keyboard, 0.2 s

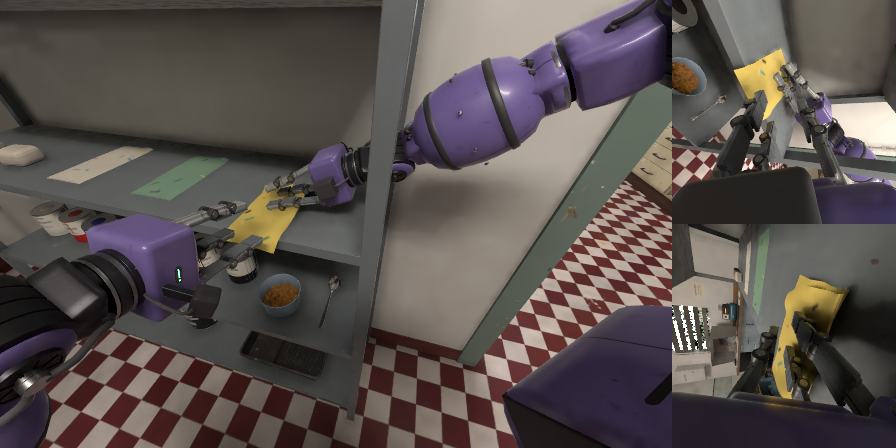R -123 284 464, -89 41 21, 40 91 -10, 19. L -158 246 305, 31 31 90, 10 -95 29, 40. Camera 1231, 0 62 78, 100 0 0

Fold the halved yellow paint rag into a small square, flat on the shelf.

R> d5 r16 w9 i1 e1 l1 x1
